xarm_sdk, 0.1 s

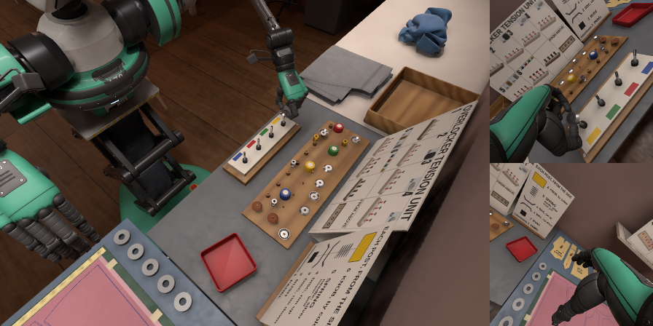R 452 -281 1121, 0 0 -100, 100 0 0, 96, tips 15 -12 123, 21 106 124, 4 106 125, -13 107 122, -28 104 102. L 461 329 889, -2 -7 -100, -94 35 0, 14, tips 17 -26 107, 18 -65 108, 6 -45 64, -10 -42 58, -22 -41 52. Base. Camera 793 -237 1525, -39 43 -81, 76 65 -3
right.set_servo_cartesian([451.7, -281.1, 1121.5, -180.0, 0.0, 90.0])
right.set_gripper_position(850)
right.move_thumb(15.0, -12.0, 123.1)
right.move_index(21.1, 105.7, 124.2)
right.move_middle(4.0, 106.2, 125.3)
right.move_ring(-12.5, 106.7, 121.6)
right.move_little(-28.1, 104.4, 102.2)
left.set_servo_cartesian([461.3, 329.4, 889.1, -179.8, -4.4, -110.4])
left.set_gripper_position(123)
left.move_thumb(16.9, -26.2, 107.2)
left.move_index(17.6, -65.5, 108.0)
left.move_middle(6.4, -44.7, 64.4)
left.move_ring(-9.8, -41.5, 57.6)
left.move_little(-21.7, -41.3, 51.9)
base.move(0.0, 0.0, 0.0)

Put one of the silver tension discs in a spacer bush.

right.set_servo_cartesian([451.6, -280.6, 1121.7, -180.0, 0.0, 90.0])
right.move_thumb(14.9, -11.9, 123.1)
left.set_servo_cartesian([461.1, 330.3, 888.7, -179.8, -4.7, -110.4])
left.set_gripper_position(0)
left.move_thumb(17.1, -30.1, 105.5)
left.move_index(18.5, -61.0, 106.7)
left.move_middle(6.4, -44.8, 64.4)
left.move_ring(-10.6, -42.2, 57.0)
left.move_little(-21.4, -41.3, 51.8)
base.move(0.0, 0.2, 0.0)
